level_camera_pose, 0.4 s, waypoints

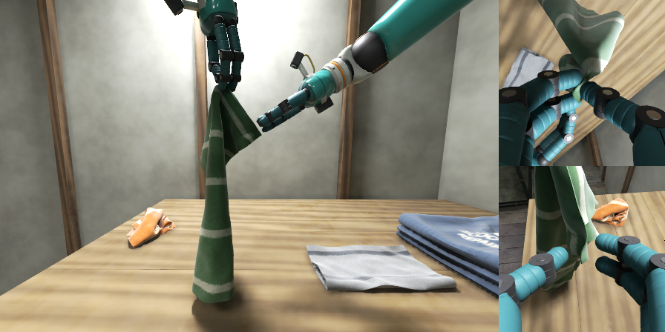R 36 -59 369, -84 53 12, 10 -6 99, 24, tips 0 -21 146, 12 20 147, -12 20 147. L -48 -129 349, 10 96 26, -54 -17 82, 0, tips 0 7 143, 12 -8 145, -12 -7 145. Base. Head 0 6. Camera 1106, 0 10 99, 100 0 0
R509485342416553512510494599024t500500500i500500500m500500500 L488468337510596526446483582000t500500500i500500500m500500500 B500500500 E500500

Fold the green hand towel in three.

R503489343416553512510493599024m500501500 Lt500489495i500509496m500508496 E500501
